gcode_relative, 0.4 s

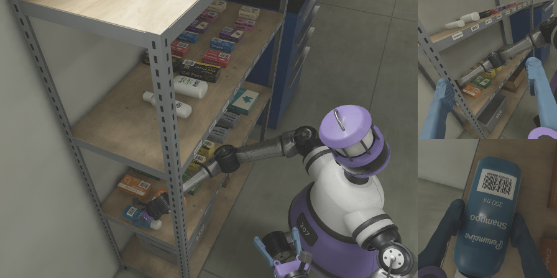R 733 -377 26, 47 -37 -80, -68 -73 -6, 62. L 388 111 480, -9 -99 -7, -100 9 -1, 100. Camera 737 514 1404, -23 -65 -72, -94 34 0

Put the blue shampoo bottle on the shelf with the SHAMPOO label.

T1 G91 G1 X-8.4 Y2.8 Z33.8 A-0.1 B0.1 C0.7 S52.8
